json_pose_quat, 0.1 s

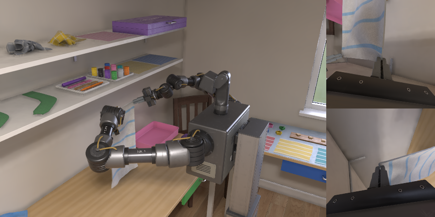R 655 -150 482, 83 40 -38, -34 -16 -92, 2. L 653 113 482, 76 -53 -38, 61 77 16, 3. Base. Camera -364 1251 1152, 47 -80 -38, -86 -51 2
{"right": {"position": [0.655, -0.150, 0.482], "rotation": [0.471, -0.703, 0.443, -0.296], "gripper": 0.002}, "left": {"position": [0.653, 0.113, 0.482], "rotation": [0.544, 0.314, 0.769, -0.120], "gripper": 0.003}, "base": [0.000, 0.000, 0.000]}

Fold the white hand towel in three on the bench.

{"right": {"position": [0.631, -0.152, 0.472], "rotation": [0.452, -0.714, 0.452, -0.286], "gripper": 0.000}, "left": {"position": [0.628, 0.117, 0.472], "rotation": [0.523, 0.319, 0.782, -0.113], "gripper": 0.002}}
